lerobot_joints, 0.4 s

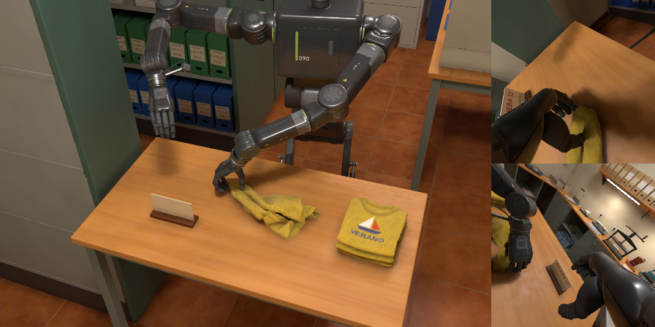R joints 61 100 -67 111 108 -37 -22, 400 -441 253, 16 7 -98, 89 42 18, 73, tips 15 3 124, 21 91 126, 4 91 126, -12 91 122, -27 93 108. L joints 68 -22 -96 38 94 -55 -45, 407 -238 34, 3 17 -98, 17 97 17, 47, tips 15 -16 124, 21 -78 126, 4 -78 125, -13 -78 122, -27 -80 109. Torso joints 361. Base. Camera 1717 157 1260, -75 -20 -64, -22 98 -5
{"right_j1.pos": 60.9, "right_j2.pos": 99.7, "right_j3.pos": -67.1, "right_j4.pos": 110.6, "right_j5.pos": 108.1, "right_j6.pos": -37.3, "right_j7.pos": -22.0, "right_grip.pos": 76, "right_thumb_x.pos": 14.6, "right_thumb_y.pos": 2.6, "right_thumb_z.pos": 124.2, "right_index_x.pos": 20.8, "right_index_y.pos": 90.8, "right_index_z.pos": 125.8, "right_middle_x.pos": 4.1, "right_middle_y.pos": 90.5, "right_middle_z.pos": 125.6, "right_ring_x.pos": -12.5, "right_ring_y.pos": 91.3, "right_ring_z.pos": 121.8, "right_little_x.pos": -27.3, "right_little_y.pos": 92.8, "right_little_z.pos": 107.9, "left_j1.pos": 67.7, "left_j2.pos": -22.0, "left_j3.pos": -95.8, "left_j4.pos": 38.0, "left_j5.pos": 94.1, "left_j6.pos": -54.8, "left_j7.pos": -45.4, "left_grip.pos": 49, "left_thumb_x.pos": 15.2, "left_thumb_y.pos": -15.5, "left_thumb_z.pos": 124.5, "left_index_x.pos": 21.3, "left_index_y.pos": -77.9, "left_index_z.pos": 125.6, "left_middle_x.pos": 3.9, "left_middle_y.pos": -77.7, "left_middle_z.pos": 125.5, "left_ring_x.pos": -12.7, "left_ring_y.pos": -78.2, "left_ring_z.pos": 121.6, "left_little_x.pos": -27.3, "left_little_y.pos": -80.1, "left_little_z.pos": 108.9, "t1.pos": 360.7, "forward.pos": 0.0, "left.pos": 0.0, "turn_left.pos": 0.0}

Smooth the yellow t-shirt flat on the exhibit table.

{"right_j1.pos": 60.9, "right_j2.pos": 99.7, "right_j3.pos": -67.0, "right_j4.pos": 110.6, "right_j5.pos": 108.1, "right_j6.pos": -37.3, "right_j7.pos": -21.9, "right_grip.pos": 76, "right_thumb_x.pos": 14.7, "right_thumb_y.pos": 2.6, "right_thumb_z.pos": 124.2, "right_index_x.pos": 20.7, "right_index_y.pos": 90.9, "right_index_z.pos": 125.7, "right_middle_x.pos": 4.2, "right_middle_y.pos": 90.7, "right_middle_z.pos": 125.6, "right_ring_x.pos": -12.5, "right_ring_y.pos": 91.4, "right_ring_z.pos": 121.8, "right_little_x.pos": -27.2, "right_little_y.pos": 93.0, "right_little_z.pos": 107.8, "left_j1.pos": 69.4, "left_j2.pos": -19.5, "left_j3.pos": -92.9, "left_j4.pos": 43.8, "left_j5.pos": 91.1, "left_j6.pos": -56.7, "left_j7.pos": -40.8, "left_grip.pos": 54, "left_thumb_x.pos": 15.3, "left_thumb_y.pos": -14.0, "left_thumb_z.pos": 124.5, "left_index_x.pos": 21.3, "left_index_y.pos": -79.4, "left_index_z.pos": 125.6, "left_middle_x.pos": 3.9, "left_middle_y.pos": -80.2, "left_middle_z.pos": 125.5, "left_ring_x.pos": -12.7, "left_ring_y.pos": -80.7, "left_ring_z.pos": 121.6, "left_little_x.pos": -27.3, "left_little_y.pos": -82.6, "left_little_z.pos": 108.9, "t1.pos": 360.7, "forward.pos": 0.0, "left.pos": 0.0, "turn_left.pos": 0.0}
